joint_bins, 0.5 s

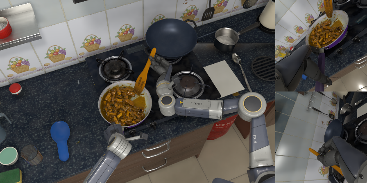R joints 15 102 -104 74 17 -71 -150, 743 -81 392, 93 33 14, 36 -87 -33, 0, tips 15 41 124, 21 52 125, 4 52 125, -12 51 121, -28 49 109. L joints 47 83 -82 105 56 -77 54, 528 160 187, 0 -1 -100, -100 7 0, 96, tips 17 10 124, 22 -101 125, 6 -101 125, -10 -40 66, -21 -39 59. Torso joints 601. Base. Camera 42 237 1351, 50 -17 -85, -36 -93 -2

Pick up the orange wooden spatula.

128 128 128 128 128 128 128 0 129 128 127 128 128 128 128 127 127 128 128 128 127 128 128 115 130 128 118 128 129 128 244 127 127 128 130 128 128 128 128 128 128 128 128 128 128 128 128 128 128 128
